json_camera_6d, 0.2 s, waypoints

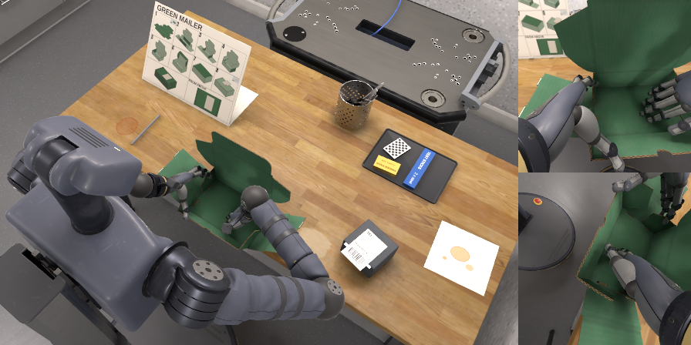R -26 193 1400, 33 74 59, -65 -28 71, 28, tips 55 104 74, 26 140 101, 8 154 101, -17 145 97, -40 123 85. L -185 81 1453, 51 65 56, -35 76 -55, 96, tips 15 36 106, 20 -127 109, 6 -135 105, -13 -131 105, -31 -125 83. Base. Camera 2063, 0 -55 -83
{"right": {"position": [-0.026, 0.193, 1.400], "rotation": [-0.684, 0.618, -0.389, -0.652, -0.278, 0.705], "gripper": 0.028, "thumb": [0.055, 0.104, 0.074], "index": [0.026, 0.140, 0.101], "middle": [0.008, 0.154, 0.101], "ring": [-0.017, 0.145, 0.097], "little": [-0.040, 0.123, 0.085]}, "left": {"position": [-0.185, 0.081, 1.453], "rotation": [0.785, -0.087, -0.613, -0.350, 0.755, -0.554], "gripper": 0.096, "thumb": [0.015, 0.036, 0.106], "index": [0.020, -0.127, 0.109], "middle": [0.006, -0.135, 0.105], "ring": [-0.013, -0.131, 0.105], "little": [-0.031, -0.125, 0.083]}, "base": [0.000, 0.000, 0.000]}

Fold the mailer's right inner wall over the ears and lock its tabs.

{"right": {"position": [-0.026, 0.200, 1.403], "rotation": [-0.672, 0.616, -0.410, -0.652, -0.232, 0.722], "gripper": 0.025, "thumb": [0.056, 0.104, 0.074], "index": [0.026, 0.143, 0.097], "middle": [0.016, 0.146, 0.108], "ring": [-0.018, 0.145, 0.098], "little": [-0.040, 0.123, 0.085]}, "left": {"position": [-0.185, 0.082, 1.456], "rotation": [0.787, -0.094, -0.610, -0.350, 0.746, -0.567], "gripper": 0.096, "thumb": [0.015, 0.036, 0.106], "index": [0.017, -0.131, 0.106], "middle": [0.009, -0.136, 0.104], "ring": [-0.012, -0.131, 0.105], "little": [-0.031, -0.125, 0.084]}, "base": [0.000, 0.000, 0.000]}
